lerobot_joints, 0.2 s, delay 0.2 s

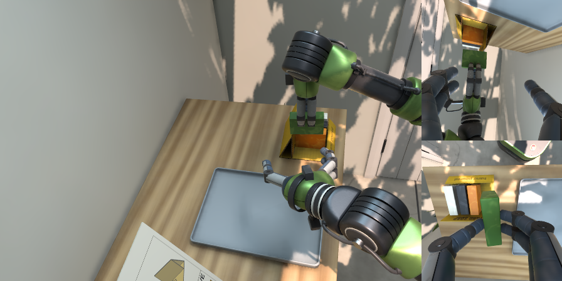R joints -33 34 82 -45 -107 -111, 601 16 168, 1 -5 -100, -58 81 -4, 19, tips 0 -18 144, 12 19 146, -12 19 146. L joints 6 -21 132 6 -38 -111, 515 166 196, 69 -59 -40, 65 76 0, 102, tips 0 60 145, 12 -59 147, -12 -59 147. Torso joints 685. Base. Camera 219 551 774, 59 -38 -71, -67 -73 -16
{"right_j1.pos": -32.5, "right_j2.pos": 33.7, "right_j3.pos": 81.7, "right_j4.pos": -44.9, "right_j5.pos": -107.3, "right_j6.pos": -110.8, "right_grip.pos": 15, "right_thumb_x.pos": 0.0, "right_thumb_y.pos": -18.0, "right_thumb_z.pos": 144.0, "right_index_x.pos": 11.5, "right_index_y.pos": 18.5, "right_index_z.pos": 145.9, "right_middle_x.pos": -11.5, "right_middle_y.pos": 18.6, "right_middle_z.pos": 145.8, "left_j1.pos": 5.7, "left_j2.pos": -21.4, "left_j3.pos": 131.7, "left_j4.pos": 5.6, "left_j5.pos": -38.5, "left_j6.pos": -111.4, "left_grip.pos": 81, "left_thumb_x.pos": 0.0, "left_thumb_y.pos": 60.2, "left_thumb_z.pos": 145.2, "left_index_x.pos": 11.5, "left_index_y.pos": -58.8, "left_index_z.pos": 146.6, "left_middle_x.pos": -11.5, "left_middle_y.pos": -58.7, "left_middle_z.pos": 146.6, "t1.pos": 684.7, "forward.pos": 0.0, "left.pos": 0.0, "turn_left.pos": 0.0}

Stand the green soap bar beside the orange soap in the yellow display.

{"right_j1.pos": -37.4, "right_j2.pos": 31.2, "right_j3.pos": 80.2, "right_j4.pos": -58.9, "right_j5.pos": -105.9, "right_j6.pos": -104.8, "right_grip.pos": 4, "right_thumb_x.pos": 0.0, "right_thumb_y.pos": -2.4, "right_thumb_z.pos": 138.2, "right_index_x.pos": 11.5, "right_index_y.pos": 4.7, "right_index_z.pos": 140.7, "right_middle_x.pos": -11.5, "right_middle_y.pos": 4.6, "right_middle_z.pos": 140.8, "left_j1.pos": 5.6, "left_j2.pos": -21.4, "left_j3.pos": 131.7, "left_j4.pos": 5.4, "left_j5.pos": -38.4, "left_j6.pos": -111.3, "left_grip.pos": 81, "left_thumb_x.pos": 0.0, "left_thumb_y.pos": 60.9, "left_thumb_z.pos": 145.1, "left_index_x.pos": 11.5, "left_index_y.pos": -59.1, "left_index_z.pos": 146.6, "left_middle_x.pos": -11.5, "left_middle_y.pos": -59.1, "left_middle_z.pos": 146.5, "t1.pos": 684.8, "forward.pos": 0.0, "left.pos": -0.2, "turn_left.pos": 0.0}
